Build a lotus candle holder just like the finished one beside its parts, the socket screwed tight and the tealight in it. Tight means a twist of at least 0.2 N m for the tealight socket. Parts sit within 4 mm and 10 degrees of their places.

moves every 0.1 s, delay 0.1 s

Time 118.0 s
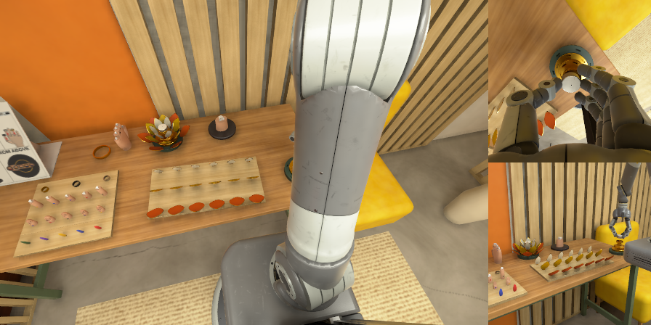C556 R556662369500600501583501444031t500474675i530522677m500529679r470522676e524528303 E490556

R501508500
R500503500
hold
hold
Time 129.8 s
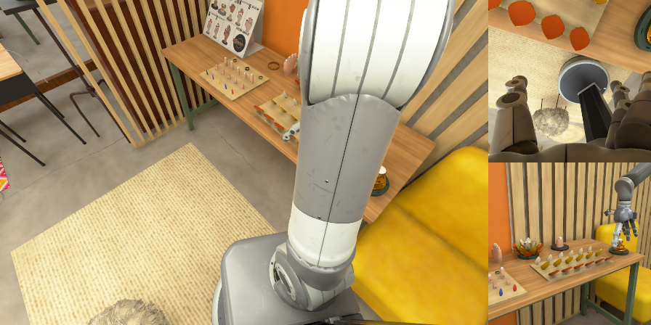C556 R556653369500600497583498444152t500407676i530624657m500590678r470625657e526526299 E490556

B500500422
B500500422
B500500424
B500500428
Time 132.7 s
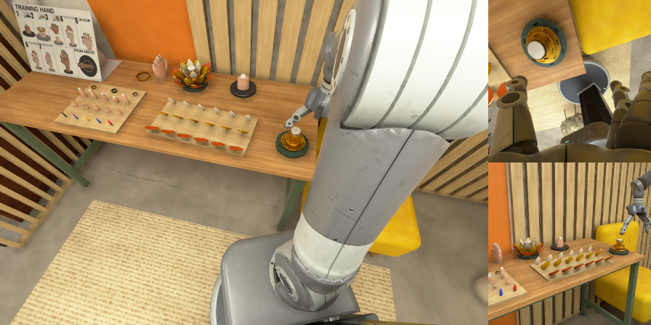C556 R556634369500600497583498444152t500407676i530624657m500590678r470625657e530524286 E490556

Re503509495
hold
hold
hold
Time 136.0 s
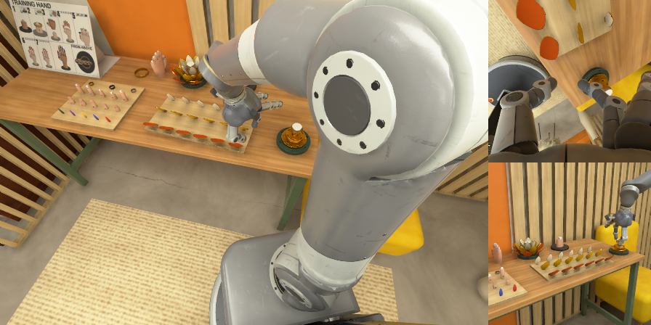C556 R500635373521594526557466575037t500466676i530625657m500526678r470625656e525522279 E490556

R479506497504483499500t500501500m500500501r500499500
R482506496503484499500t500503499i500499501m500493499r500498501
R485507496503485499500t500502500i500501499m500501500r500501499
R487507497503487500500m500502500r500505496
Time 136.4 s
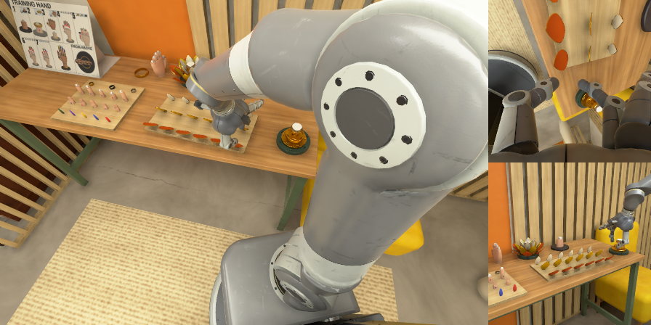C556 R492637372516592536536461585031t500469675i530623658m500524678r470620662e526522277 E490556

R490508497502490500500r500505496
R495509498501494500500r500503497
R498510500501497500500i500502498
R500509501r500501499
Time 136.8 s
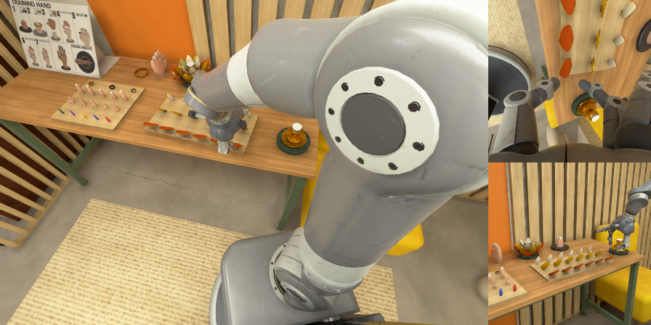C556 R489640372512591539527459587034t500470676i530623658m500528678r470622659e526522277 E490556

R501509501r500504497
R501507501
R500506501r500502498
hold
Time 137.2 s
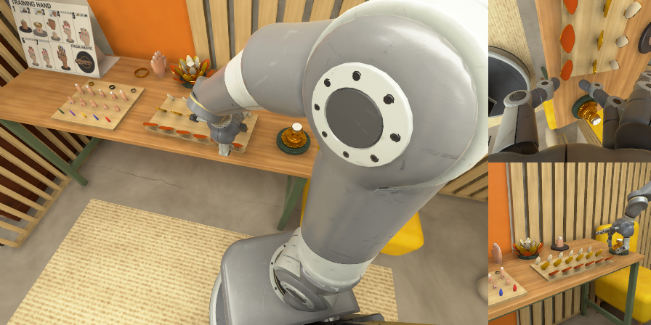C556 R489643372512591539527459587034t500470676i530623659m500528678r470625657e524522279 E490556

R500502500
hold
hold
R501510501500499500500
R501518501501498500500
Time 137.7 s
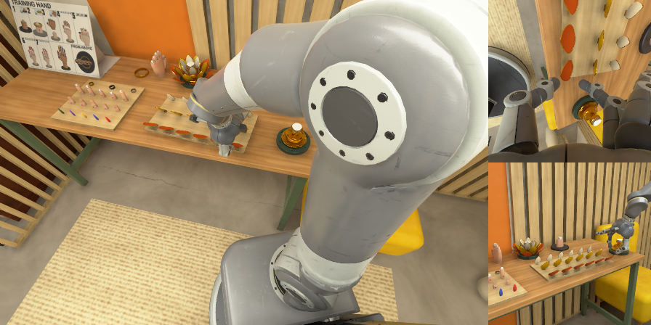C556 R489644372512591540526459587034t500470676i530623659m500528678r470625657e523522279 E490556

R501522502
R501522503t500504500i500502498m500496500
R501520504t500512500m500488500
R501516503
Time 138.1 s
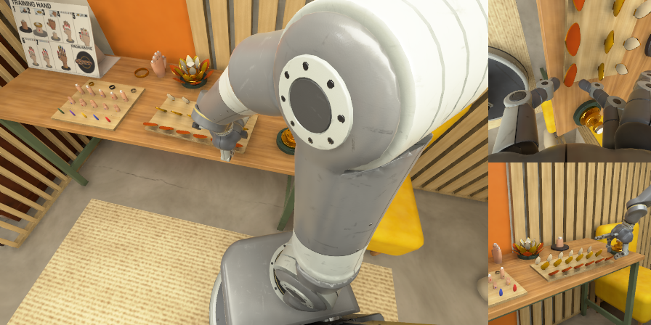C556 R489653373511591540525458587031t500472676i530622659m500526678r470625657e517524284 E490556

R501509502m500493500
R501503502t500503499i500501499m500495498r500497502
R501499502t500503500i500503497m500497500r500499500
Rt500501499i500503498m500497499r500500501
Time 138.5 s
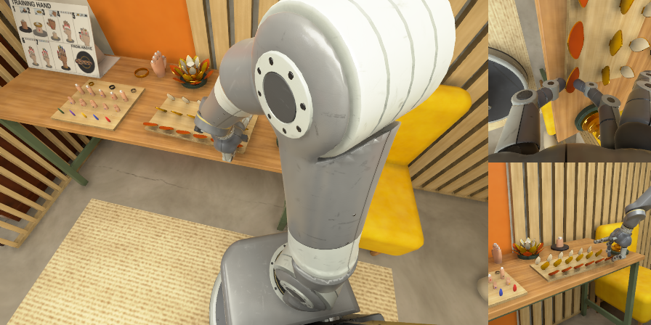C556 R490656374511591540525458587011t500481675i530621660m500516677r470623658e516524285 E490556

R500500500t500503499i500499500m500496499r500497503
Rt500500501i500503497m500500501r500502499
Rt500502500i500499501m500497499r500498502
Rt500501501i500503497m500499501r500502498
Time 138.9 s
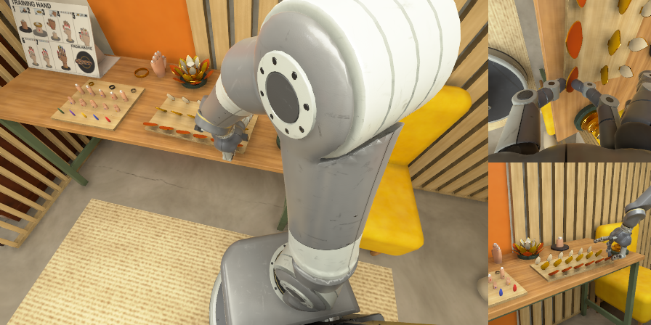C556 R490655374511591540525458587007t500483675i530622659m500514677r470623658e516524285 E490556

Rt500504500m500496500
Rt500504500i500502498m500497501
Rt500505500m500496500
Rt500505500m500496500
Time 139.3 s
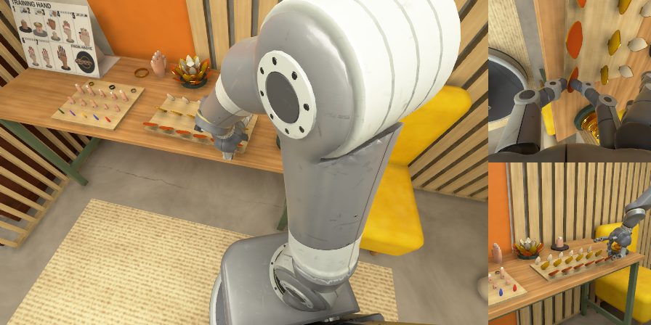C556 R490655374511591540525458587001t500486676i530624657m500510678r470624657e516524285 E490556

Rt500501499i500499501m500497498r500499501
Rt500502498i500494505m500494497r500494505
R500500501i500493506r500493506
R500498501t500504499i500492506m500493498r500492506
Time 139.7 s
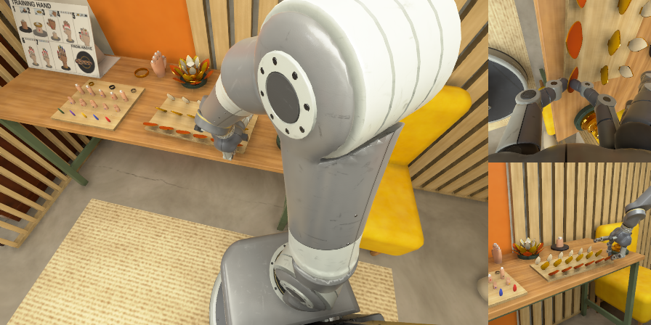C556 R490655374511591540525458587000t500487675i530620660m500509677r470620661e516524285 E490556

R500495500i500492506r500492506
R500494499i500492506m500494498r500492506
R500495499i500493505r500493505
R500496500i500493505r500493505
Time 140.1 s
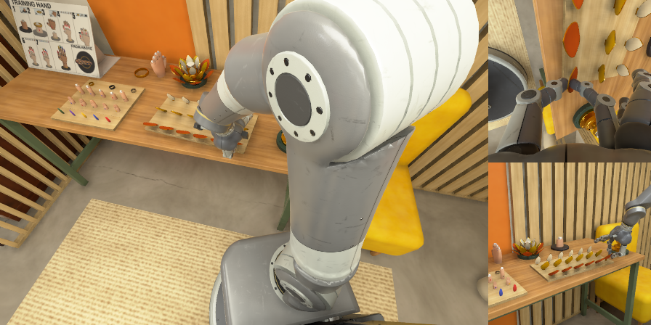C556 R490652374511591540525458587000t500487676i530611667m500509678r470611667e518524284 E490556

R500495500
R500495500
R500496500i500497501r500498501
hold
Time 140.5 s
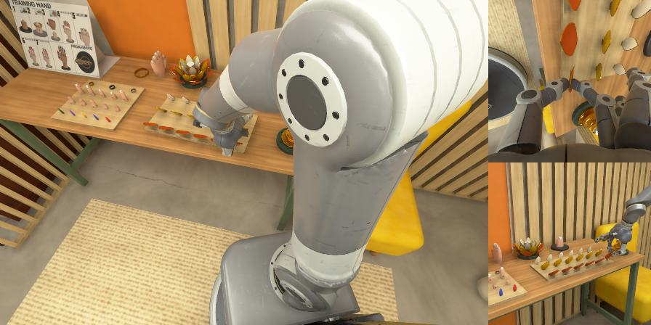C556 R490650374511591540525458587000t500488676i530606670m500509678r470606671e520523283 E490556

hold
hold
R503494502500506502500t500506498m500490496
R506487505501515503500t500509496i500497502m500485493r500496502
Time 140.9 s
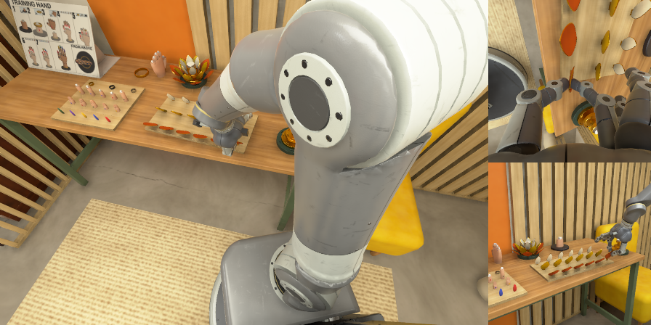C556 R490649375512591540529458586000t500488676i530605671m500509678r470605671e520523282 E490556

R509486510501524504500i500495503r500495503
R512490514500532504500i500494503r500494503
R515493517499537504500i500494503r500494503
R517495518499538504500i500495503
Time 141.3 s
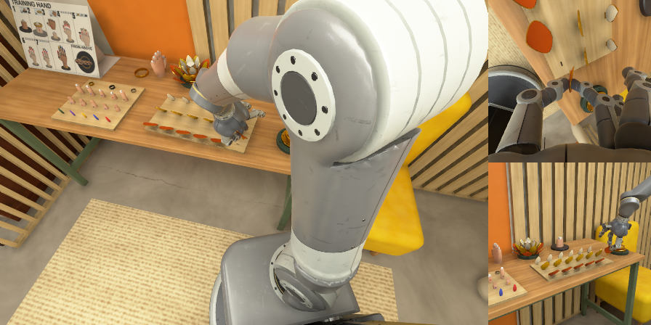C556 R496643380523592532567461563000t500488675i530599674m500508678r470599674e517524286 E490556

R518497519499538502500i500496502r500496502e477511520
R520498520499539501500
R520499521498539499500
R523501523497538497500
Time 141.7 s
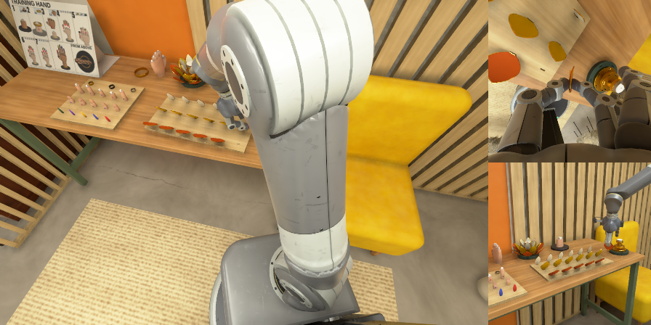C556 R505641389535593512592464514000t500488675i530595676m500508678r470596676e506530298 E490556

R523503525496537495500
R525504526495537494500
R527506527494535491500e490538557
R528508527492532489500e506543563
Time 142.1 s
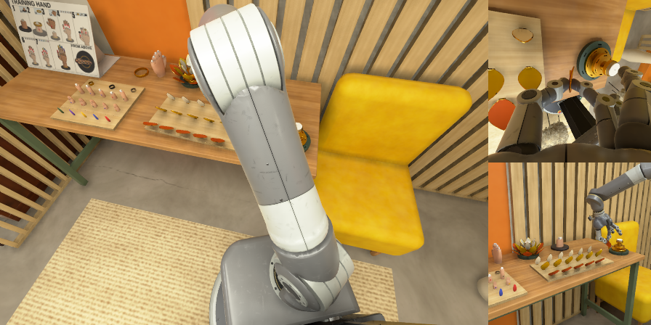C556 R515642399542589483582454466000t500488675i530595676m500508678r470596676e496545320 E490556

R529510526490527489500e516547562
R528513523489522489500e520552558
R522516515491515491500e518544542
R514518504
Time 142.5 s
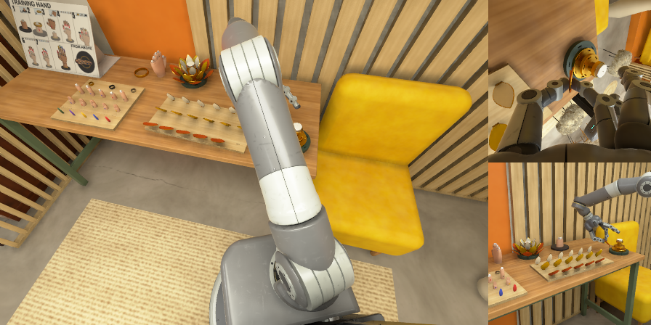C556 R526647408545577455558437449000t500488675i530595676m500508678r470596676e503566344 E490556

R507513498499501499500
R501506498
hold
hold
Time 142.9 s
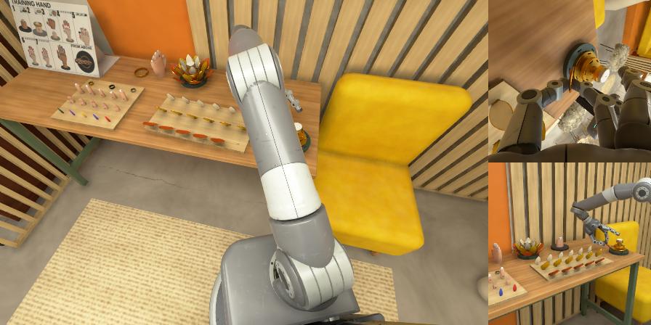C556 R528650408545576454556436448000t500488675i530595676m500508678r470596676e504568346 E490556

hold
hold
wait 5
R500502501500499498500
R499503502499497496500
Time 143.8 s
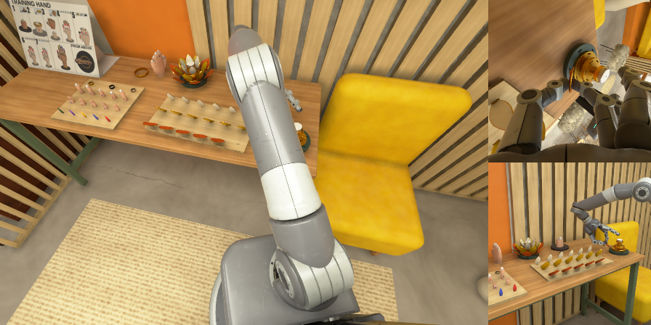C556 R528650408545576454557435449000t500488675i530595676m500508678r470596676e504568346 E490556

R499504501
R500504500
R501503498
R501504497
